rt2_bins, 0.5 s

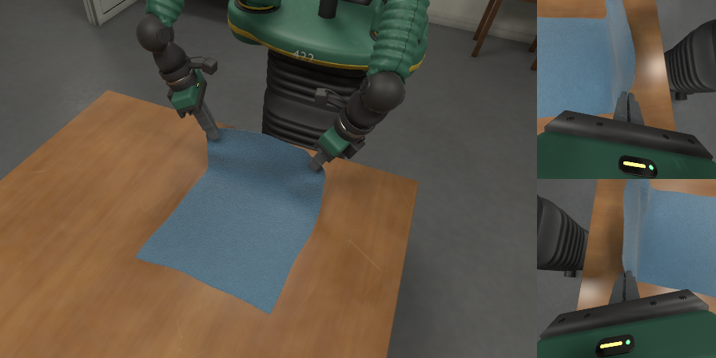R 487 -115 102, -14 37 -92, 93 36 0, 2. L 478 138 102, -12 -37 -92, -96 29 0, 2. Base. Camera 1138 270 740, -65 -24 -72, -39 92 5

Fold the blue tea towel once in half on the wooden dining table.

0 134 128 134 133 131 122 255 134 129 133 123 130 134 243 128 128 128
